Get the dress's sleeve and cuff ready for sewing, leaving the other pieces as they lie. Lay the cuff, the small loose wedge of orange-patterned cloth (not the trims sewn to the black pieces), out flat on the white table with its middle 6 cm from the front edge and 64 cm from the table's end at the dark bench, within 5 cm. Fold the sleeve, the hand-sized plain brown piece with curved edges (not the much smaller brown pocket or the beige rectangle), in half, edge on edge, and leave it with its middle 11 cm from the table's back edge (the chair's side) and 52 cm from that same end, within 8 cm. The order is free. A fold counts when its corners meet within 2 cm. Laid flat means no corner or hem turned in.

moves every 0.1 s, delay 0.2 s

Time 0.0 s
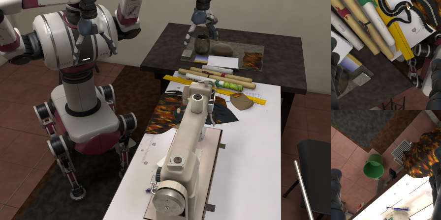C538 R438645532500600500588500547126t500425645i523574647m500574647r477574647e368586494 L547661589500600500412500453126t500576645i523426647m500426647r477426647e479586552

hold
Li500498499r500498499
Li500490495r500490495
Li500486493r500486493
L500500500i500480489r500480489
Li500484491r500484491
Li500487491r500487491
Li500491492r500491492
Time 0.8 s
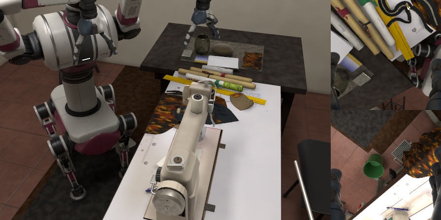C538 R438645532500600500588500547126t500425645i523574647m500574647r477574647e368586494 L547661589500600500412500453126t500576645i523410638m500426647r477410638e479586552

hold
Lt500499500m500501500
R493499496e495506492 L504502497500497500500t500491500m500509500e504506494
R481498489e487516480 L509505492500492500500t500488500m500512500e511517485
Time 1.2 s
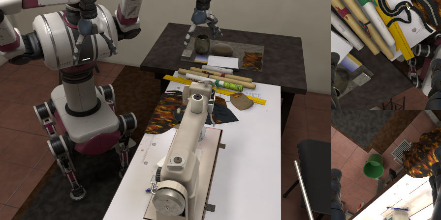C538 R438645532500600500588500547126t500425645i523574647m500574647r477574647e368586494 L547661589500600500412500453126t500576645i523400631m500426647r477400631e479586552

R470497480e478527470 L515508486500487500500t500489500i500499500m500511500r500499500e517527477
R463495476e474534467 L519510483500484500500t500491499m500511499e520535473
R459494474e471536470 L521510483501482500500t500492500m500511500e521537474
R458494473e463529479 L521510482500482499500t500493500m500511500e517532482
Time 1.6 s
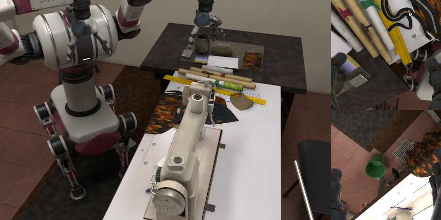C538 R429644526501600500588500547126t500425645i523574647m500574647r477574647e359596483 L552663585500600500419500441108t500564645i523397628m500438647r477397628e485597543

R457495473e456520490 L520511482500482499500t500494500m500512500e514523489
R457495475e454517496 L520511483500482500500t500493500m500512500e514518494
R457494474e455518499 L521511482500482500500t500493500m500512500e513517495
R458494473e455520501 L521511481500482499500t500492499m500512500
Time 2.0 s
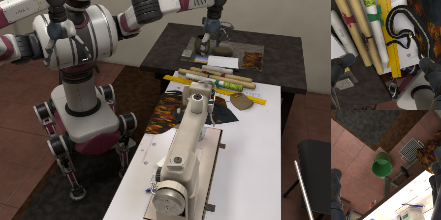C538 R413642517501600500588499547126t500425645i523574647m500574647r477574647e346605478 L559667578500600501435501424090t500558646i523397629m500450647r477397629e490606538

R457495474e458520504 L520511482500482499500t500491499m500512500e511510499
R459495475 L521511482500482499500t500491500m500512500
R465495479 L521510483500482499500t500491500m500512500
R473496484 L521510483500482499500t500491500m500506500
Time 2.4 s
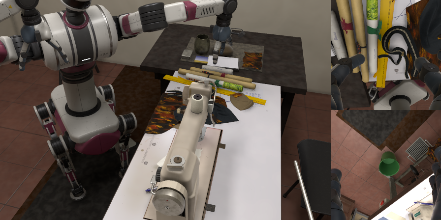C538 R393640505501600500588499547126t500425645i523574647m500574647r477574647e322616480 L569672569499600502461502408066t500549645i523397629m500465647r477397629e497613536

R484497489 L521511482500482499500t500491500m500505500
L521511482500482500500t500488500m500504500
L521511482500482500500t500488500
R500500501 L521511482500482499500t500488500
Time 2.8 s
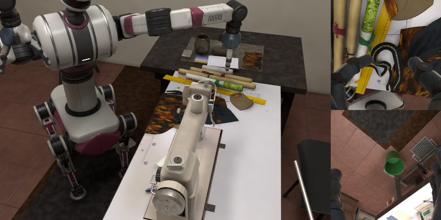C538 R383638499500600500588500547126t500425645i523574647m500574647r477574647e315619482 L578677561499600503487503401048t500540645i523397629m500474647r477397629e503619537

L521511481500482499500t500498499m500505499e514516503
L521510482500482499500t500492498i500502502m500515496r500502502e516516505
R500500500 L521511483499482499500t500498500i500501500m500502500r500501500e516514506
L520511482499482499500t500491498i500502502m500508497r500502502e517513508
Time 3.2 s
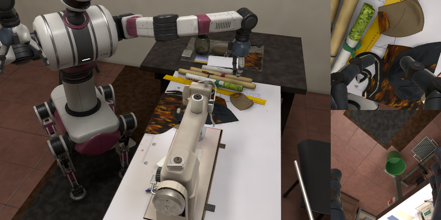C538 R382638499500600500588500547126t500425645i523574647m500574647r477574647e315619482 L587681553498600503514504401034t500530645i523397629m500478646r477397629e510626538

L520511482500483499500t500497501i500499499m500492502r500499499e518513509
L521510483500483499500i500496497r500496497e519512512
L518509485500485500500i500497497r500497497e517511512
L514507488500488500500
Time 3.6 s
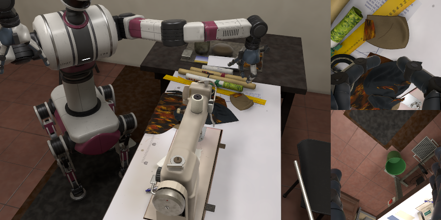C538 R382638499500600500588500547126t500425645i523574647m500574647r477574647e315619482 L594685546498600503536504407022t500524644i523400632m500485645r477400632e516630541

L508504493499493499500
L503501497499497499500
hold
hold
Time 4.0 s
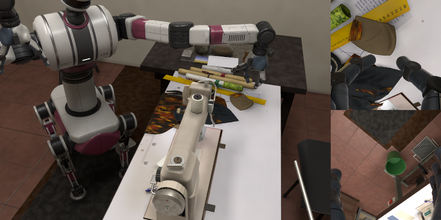C538 R382638499500600500588500547126t500425645i523574647m500574647r477574647e315619482 L600688541498600504552504415029t500524645i523398629m500478647r477398629e522634545

hold
R501504498e496497504 L501505500e501494501
R502513497501500501500e492498507 L501516500501500501500e503487501
R502521497502500501500e494507504 L501525499e504487499
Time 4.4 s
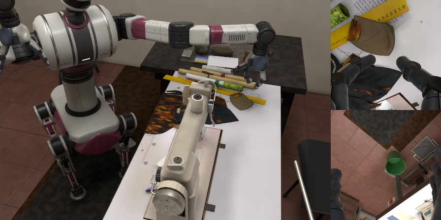C538 R383639499500600500588500547126t500425645i523574647m500574647r477574647e315619483 L600689541498600503553504415029t500524645i523397629m500478647r477397629e522633545

R502524497e500521493 L501527498501500500500e503491496
R500522499e506528485 L500520499e502491498
R497516503499500499500e507527485 L498512501e502490502
R497508505498500499500e505517490 L499504501499500499500e501488506
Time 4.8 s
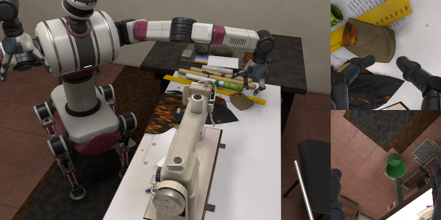C538 R383647497499600502588500547126t500425645i523574647m500574647r477574647e314623482 L601699541497600504553505415029t500524645i523397629m500478647r477397629e524630545

R498502503 L500498500e499488508
L500496501499500500500
R500500501
hold
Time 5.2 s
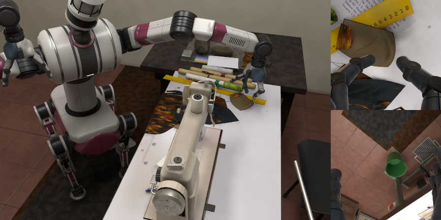C538 R383651499500600499588500547126t500425645i523574647m500574647r477574647e316630478 L601701541498600503553504415029t500524645i523397629m500478647r477397629e524625547

hold
L496509497
L493519494500501500500
L493524493500502500500
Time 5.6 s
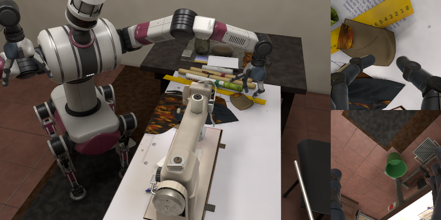C538 R383651499500600500588500547126t500425645i523574647m500574647r477574647e316630478 L601701541498600503553504415029t500524645i523397629m500478647r477397629e525625547

L494522495
L496515497
L498511498
L499510499
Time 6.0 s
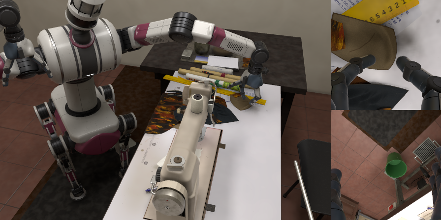C538 R383651499500600500588500547126t500425645i523574647m500574647r477574647e316630478 L598710539498600503552503414029t500524645i523397629m500478647r477397629e523627545

L500509500
hold
hold
L500500500
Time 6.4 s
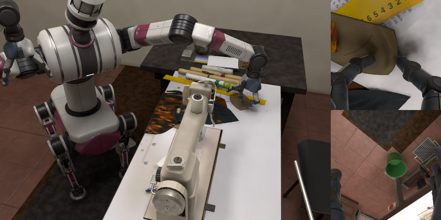C538 R383651499500600500588500547126t500425645i523574647m500574647r477574647e316630478 L597714538498600503551503414029t500524645i523397629m500478647r477397629e524629544

hold
Lt500495500m500504500
Lm500505500
Lt500495500m500505500
Lt500495500m500505500
Lt500495500m500505500
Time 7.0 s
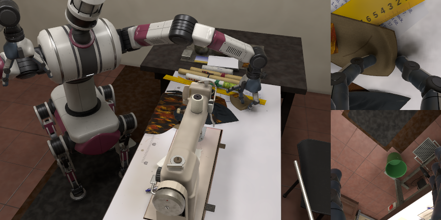C538 R382651499500600500588500547126t500425645i523574647m500574647r477574647e316630478 L597714538498600503551503414024t500522645i523397629m500480647r477397629e524629544

Lt500495500m500505500
Lt500495500m500505500
Lt500495500m500505500
Lt500497499i500501501m500505498r500501501
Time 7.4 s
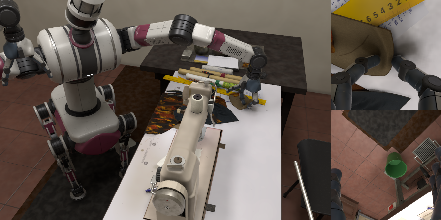C538 R383651499500600500588500547126t500425645i523574647m500574647r477574647e316630478 L597714538498600503552503414012t500516645i523397629m500486647r477397629e524629544

Lt500494498i500506505m500509497r500506505
Lt500494498m500508497
Li500506505r500506505
Li500506505r500506505
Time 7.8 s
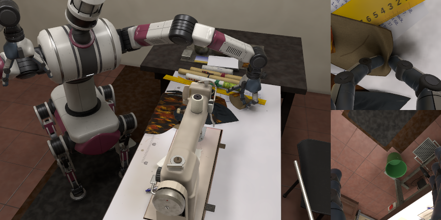C538 R383651499500600500588500547126t500425645i523574647m500574647r477574647e316630478 L597714538498600503552503414001t500511644i523400631m500493645r477400631e524629544

Li500506505m500505498r500506505
Li500507505r500507505
Lm500504499
Lt500497499i500502501r500502501
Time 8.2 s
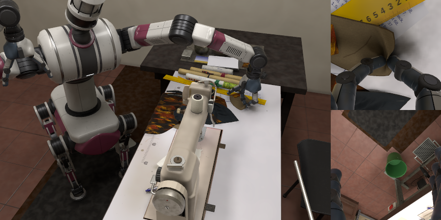C538 R383651499500600500588500547126t500425645i523574647m500574647r477574647e316630478 L597714538498600503552503414000t500511644i523406637m500493645r477406637e524629544

L500499499i500502501m500503499r500502501
L502494496500501499500
L503490492501503499500t500498499
L506492482501506499500i500500499m500502499r500500499
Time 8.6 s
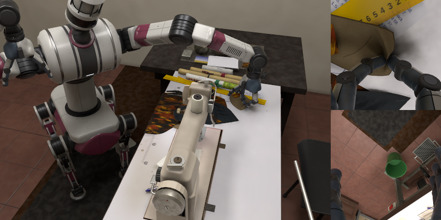C538 R383651499500600500588500547126t500425645i523574647m500574647r477574647e316630478 L597714538498600503551503414000t500511644i523411639m500493645r477411639e524629544

L508497473501509498500i500498498m500501500r500498498
L510500467502511498500i500496498r500496498
L510500465502512498500i500496498r500496498
L509500466501513498500t500499500i500497498r500497498
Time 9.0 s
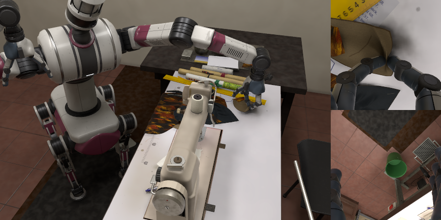C538 R383651499500600500588500547126t500425645i523574647m500574647r477574647e316630478 L601711527501600505540504409000t500511644i523410638m500493646r477410638e525633542

L508500467501513497500
L505500469500512497500i500498498r500498498
L501500471499512497500m500501500
L497500474499512497500i500497498r500497498
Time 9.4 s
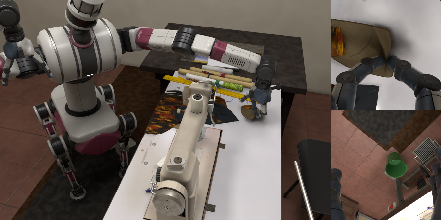C538 R382651499500600500588500547126t500425645i523574647m500574647r477574647e316630478 L603711515505600507525505403000t500511644i523407637m500492646r477407637e527640541

L495499475498512497500i500497498m500501500r500497498
L494499476498512497500i500496498m500500499r500496498
R500500500 L493499476498513497500i500497498m500499500r500497498
L493499477498513497500
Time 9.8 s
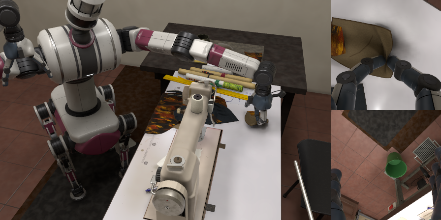C538 R383651499500600500588500547126t500425645i523574647m500574647r477574647e316630478 L602711502511599503505503400000t500510645i523403634m500492646r477403634e526644539

L493497478498512497500i500498499r500498499
L495490483498509498500m500501500
L496483488497507499500
L497476495496504500500i500499499r500499499
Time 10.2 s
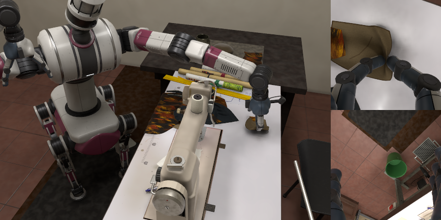C538 R383651499500600500588500547126t500425645i523574647m500574647r477574647e316630478 L599710494514599499489501401001t500510644i523400632m500491646r477400632e523644536

L498471501496501501500
L499469504497500501500
L500470504497500501500i500497497r500497497
L500472503497500501500
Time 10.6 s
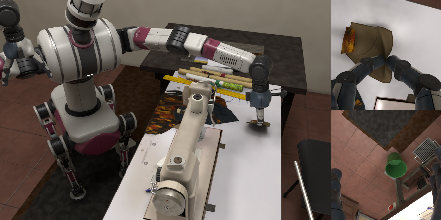C538 R382651499500600500588500547126t500425645i523574647m500574647r477574647e316630478 L598699492514599493485495401001t500510644i523402633m500492646r477402633e522638537

L499475503498500501500
L499485503499500501500t500501500
hold
hold
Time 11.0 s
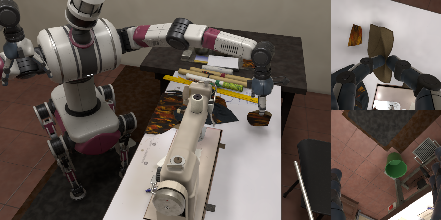C538 R382651499500600500588500547126t500425645i523574647m500574647r477574647e316630478 L597687493513599490485492402001t500510644i523402634m500492646r477402634e522631540

hold
hold
Lt500499500
hold
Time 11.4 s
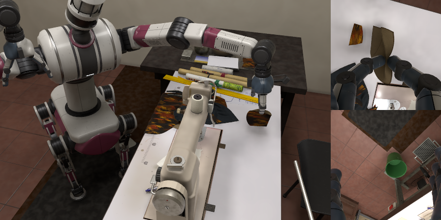C538 R382651499500600500588500547126t500425645i523574647m500574647r477574647e316630478 L597687494512599490485491402001t500511645i523403634m500492646r477403634e522631541

hold
hold
hold
hold
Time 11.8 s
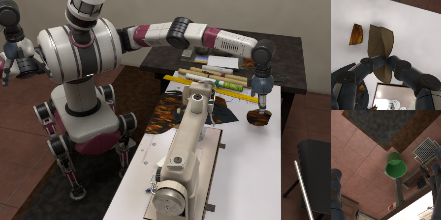C538 R382651499500600500588500547126t500425645i523574647m500574647r477574647e316630478 L597687494512599490485491402001t500511645i523402634m500492646r477403634e522631541

hold
hold
hold
hold
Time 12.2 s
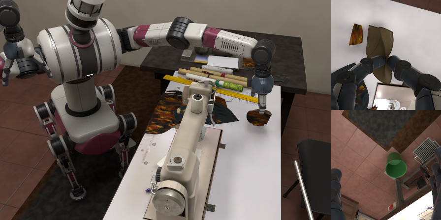C538 R382651499500600500588500547126t500425645i523574647m500574647r477574647e316630478 L597687494512599490485491402001t500511645i523402634m500492646r477403634e522631541

hold
Li500499499r500499499
Li500506505r500506505
Li500504503r500504503
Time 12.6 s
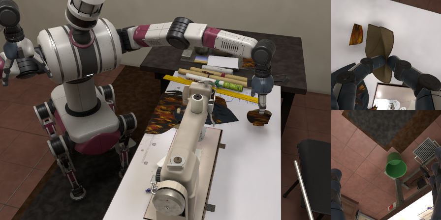C538 R382651499500600500588500547126t500425645i523574647m500574647r477574647e316630478 L597687494512599490485491402001t500511645i523403634m500492646r477403634e522631541

Li500507505r500507505
Li500507505r500507505
Li500506504r500507505
Li500504503r500508505
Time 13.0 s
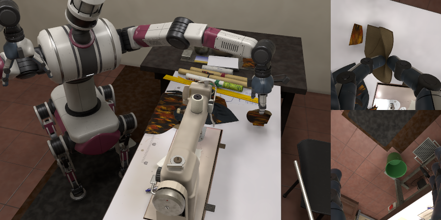C538 R382651499500600500588500547126t500425645i523574647m500574647r477574647e316630478 L597687494512599490485491402001t500511645i523411640m500492646r477411640e522631541

Li500504502r500508504
Li500503502r500506503
Li500504502r500506503
Li500505503r500508503
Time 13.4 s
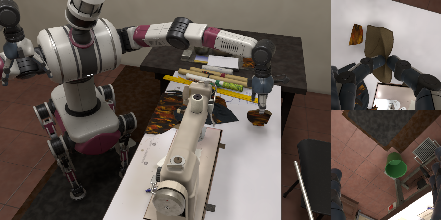C538 R382651499500600500588500547126t500425645i523574647m500574647r477574647e316630478 L597687494512599490485491402001t500511645i523417644m500492646r477422646e522631541

Li500503502r500507503
L500500498499500500500i500502501r500504502
L496500492496502502500i500498499r500505502
L491500485492503504500i500497498r500503501e498498500
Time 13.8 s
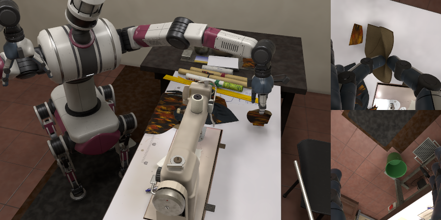C538 R382651499500600500588500547126t500425645i523574647m500574647r477574647e316630478 L597687494512599489485491402001t500511645i523420646m500492646r477428649e522631541

L487501479489504505500i500497498r500500499e498496500
L485501477488505506500i500497498r500500499e499496502
L485501477487505506500r500502500e501496502
L486501477487505506500i500497498r500505502
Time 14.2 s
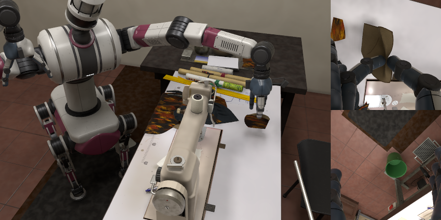C538 R382651499500600500588500547126t500425645i523574647m500574647r477574647e316630478 L593688487506597477481479404001t500510645i523422647m500492646r477431650e522630541

L486502476487505506500r500506502
L486502476487504506500
L485501476487504506500i500497498r500502500
L486501478488505506500r500502500
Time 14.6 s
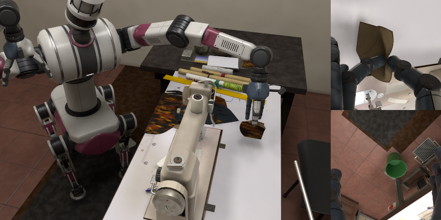C538 R382651499500600500588500547126t500425645i523574647m500574647r477574647e316630478 L586688476495591460477459412001t500510645i523425648m500492646r477435651e522629542

L490505483490504505500i500497498r500502500
L494509490493503504500r500503500
L497512497i500497498r500503500
L500514504r500503500
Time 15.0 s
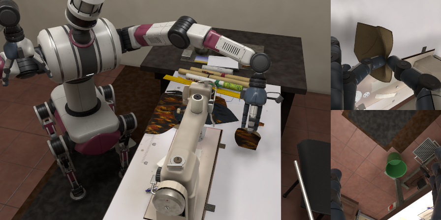C538 R383651499500600500588500547126t500425645i523574647m500574647r477574647e316630478 L581690468485583447476445420001t500511645i523427649m500492646r477438651e524631543

L502514509i500497499r500504500
L503513511r500504500
L504511513r500504500
L504509514r500504500
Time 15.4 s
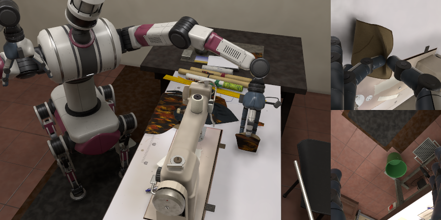C538 R383651499500600500588500547126t500425645i523574647m500574647r477574647e316630478 L581695470483582445476443422001t500511645i523428649m500492646r477443651e525631543

L504509514i500497498r500504500
L504510513r500504500
L504509509502500499500i500497498r500504500
L503507505505500499500i500497499r500504500
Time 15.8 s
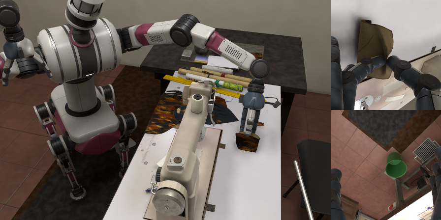C538 R382651499500600500588500547126t500425645i523574647m500574647r477574647e316630478 L583700476483582445476443422001t500511645i523427649m500492646r477448651e527630546

L502506502506500499500
L502507501506500498500r500503500
L502506500506500498500i500497498r500503500
L501506500506500498500i500497498
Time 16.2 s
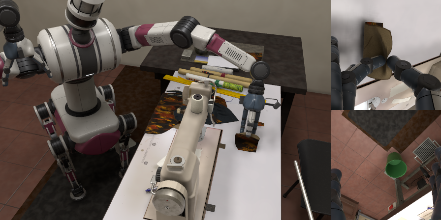C538 R383651499500600500588500547126t500425645i523574647m500574647r477574647e316630478 L584703478485586451475449418001t500511645i523425648m500492646r477452651e526632544

L502506499505500498500r500502499
L502506499505500499500i500500499r500502499
L501504500i500503501r500502499
Li500504501r500503499
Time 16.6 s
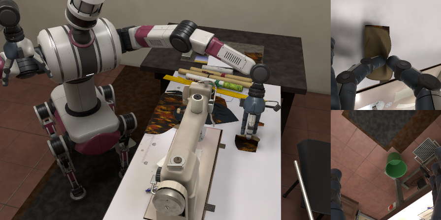C538 R382651499500600500588500547126t500425645i523574647m500574647r477574647e316630478 L585706477487590459474457414001t500511645i523423647m500492646r477455651e526636542

Li500505502r500503499
Lr500503499
Li500505501r500503499
L500501497501501499500i500503501r500504499
